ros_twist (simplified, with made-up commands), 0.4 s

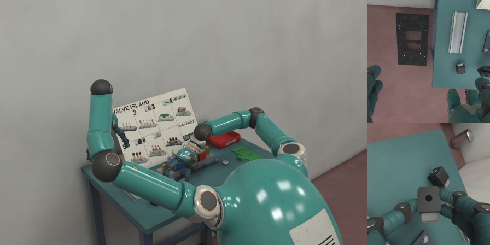R 408 121 60, -2 71 -70, 39 65 65, 24, tips 0 -21 145, 12 21 146, -12 21 146. L 470 346 262, 0 0 -100, 0 -100 0, 126, tips 0 75 145, 12 -74 147, -12 -74 147. Base. Camera -750 920 1007, 72 -54 -44, -61 -79 -3

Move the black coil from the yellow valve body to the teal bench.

right_twist: {linear: {x: 0.004, y: -0.006, z: -0.024}, angular: {x: -0.03, y: 1.33, z: -1.30}}
right_gripper: {position: 0.010}
right_thumb: {thumb_x: 0.000, thumb_y: 0.000, thumb_z: 0.000}
right_index: {index_x: 0.000, index_y: 0.000, index_z: 0.000}
right_middle: {middle_x: 0.000, middle_y: 0.000, middle_z: 0.000}
left_twist: {linear: {x: 0.000, y: 0.000, z: 0.000}, angular: {x: 0.00, y: 0.00, z: 0.00}}
left_gripper: {position: 0.126}
left_thumb: {thumb_x: 0.000, thumb_y: 0.000, thumb_z: 0.000}
left_index: {index_x: 0.000, index_y: 0.000, index_z: 0.000}
left_middle: {middle_x: 0.000, middle_y: 0.000, middle_z: 0.000}
cmd_vel: {linear: {x: 0.000, y: 0.000}, angular: {z: 0.000}}
